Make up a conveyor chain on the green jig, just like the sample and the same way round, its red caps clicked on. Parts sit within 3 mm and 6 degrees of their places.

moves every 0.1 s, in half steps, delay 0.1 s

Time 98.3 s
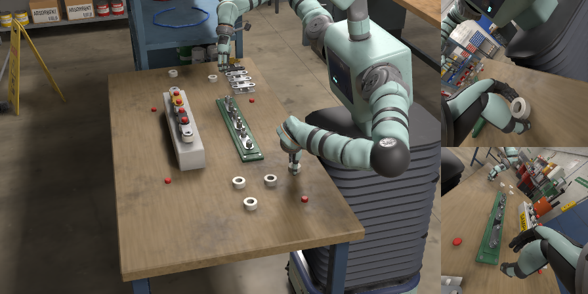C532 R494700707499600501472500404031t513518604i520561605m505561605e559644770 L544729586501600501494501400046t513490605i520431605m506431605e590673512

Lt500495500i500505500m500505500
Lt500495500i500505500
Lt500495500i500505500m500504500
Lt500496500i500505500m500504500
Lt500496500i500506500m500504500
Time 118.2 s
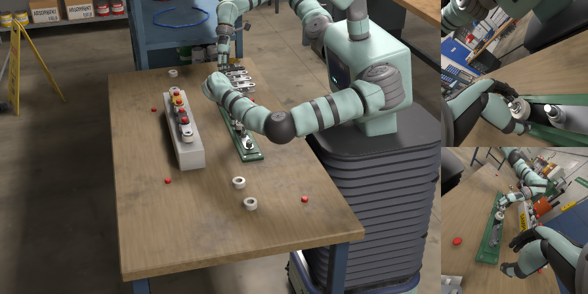C532 R494700707499600500472500404031t513518604i520561605m505561605e559644770 L504724645503600500445502416050t513492605i520429605m505430605e533684569

L503452497
L505442482501494499500
L503444462500488500500t500501500m500499500
L498464431500480500500
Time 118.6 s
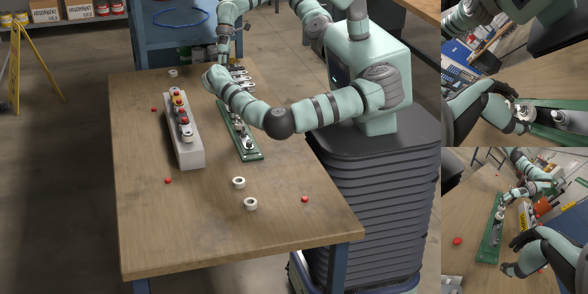C532 R494700707499600500472500404031t513518604i520561605m505561605e559644770 L504716643503600500447502415050t513492605i520429605m505430605e532679567

L496484405500474500500i500499500m500499500
L496498391500470500500
L498502390500468500500t500501500m500499500
L499506391500468500500
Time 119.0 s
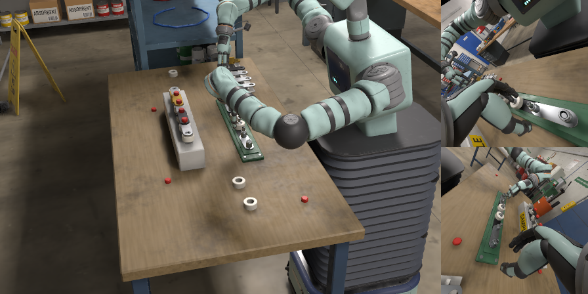C532 R494700707499600500472500404031t513518604i520561605m505561605e559644770 L503711625502600501464501407051t513493605i520429605m506429605e539677549

L498508392499468499500i500499500m500499500
L496510394499468499500
L497514395499468501500t500501500m500499500
L499514400499470501500
